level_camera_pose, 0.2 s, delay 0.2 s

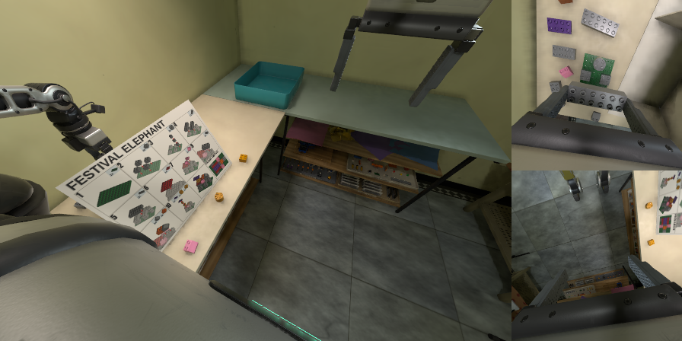R 193 127 279, 0 100 0, -91 0 42, 110. L -483 405 386, 0 100 0, 93 0 -37, 94. Base. Head 25 50. Camera 1346, 0 77 64, 100 0 0
R548532320500600500409500542110 L379601346500600500593500463094 B500500500 E500500

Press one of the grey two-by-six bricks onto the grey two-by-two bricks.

L378616345500600500593500464084
